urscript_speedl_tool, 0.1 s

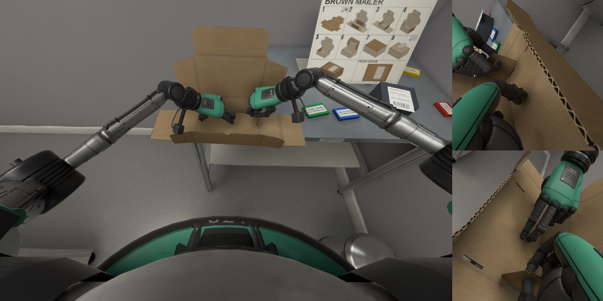R 114 476 424, 2 97 23, -99 -1 13, 0, tips 16 36 106, 19 50 107, 7 46 59, -10 43 56, -22 42 51. L -37 501 429, 5 93 37, -100 3 5, 96, tips 13 11 122, 23 -108 123, 6 -106 125, -10 -40 66, -22 -39 60. Base. Head 0 57. Camera 515, 0 86 50, 100 0 0

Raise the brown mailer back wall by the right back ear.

speedl(in_tool([0.011, 0.004, -0.002, 0.00, 0.00, 0.00]), a=5) # right
rq_move(255) # right
set_thumb([0.000, 0.000, 0.000]) # right
set_index([0.000, 0.000, 0.000]) # right
set_middle([0.000, 0.000, 0.000]) # right
set_ring([0.000, 0.000, 0.000]) # right
set_little([0.000, 0.000, 0.000]) # right
speedl(in_tool([0.000, 0.000, 0.000, 0.00, 0.00, 0.00]), a=5) # left
rq_move(21) # left
set_thumb([0.000, 0.000, 0.000]) # left
set_index([0.000, 0.000, 0.000]) # left
set_middle([0.000, 0.000, 0.000]) # left
set_ring([0.000, 0.000, 0.000]) # left
set_little([0.000, 0.000, 0.000]) # left
set_base([0.000, 0.000, 0.00])
set_head([0.00, 0.00])
